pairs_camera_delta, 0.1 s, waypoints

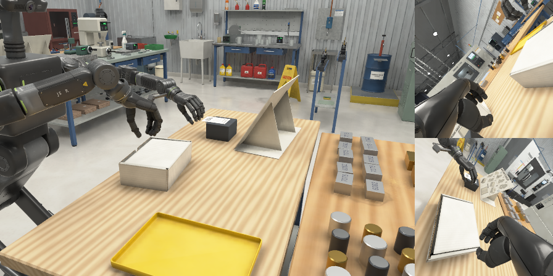R -194 -18 987, 4 93 38, 76 -27 59, 18, tips 15 31 124, 21 64 125, 4 65 125, -13 66 122, -28 68 109. L -57 -76 1359, 47 88 1, -45 23 86, 35, tips 15 -22 125, 21 -72 126, 4 -72 126, -12 -72 122, -28 -75 110. Base. Camera 538, 1 -93 -36

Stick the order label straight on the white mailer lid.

R: position x=+5 y=+6 z=-30 rotation rx=-0.9 ry=-8.2 rz=-0.3 grip=+3 thumb thumb_x=+0 thumb_y=-3 thumb_z=+1 index index_x=+0 index_y=+2 index_z=+1 middle middle_x=+0 middle_y=+0 middle_z=+0 ring ring_x=+0 ring_y=+0 ring_z=+0 little little_x=+0 little_y=+0 little_z=+0 | L: position x=-8 y=-15 z=+49 rotation rx=-7.1 ry=-5.2 rz=-6.4 grip=-1 thumb thumb_x=+0 thumb_y=+0 thumb_z=+0 index index_x=+0 index_y=+1 index_z=+0 little little_x=+0 little_y=+0 little_z=+0 | base forward=+0 left=+0 turn_left=+0.0
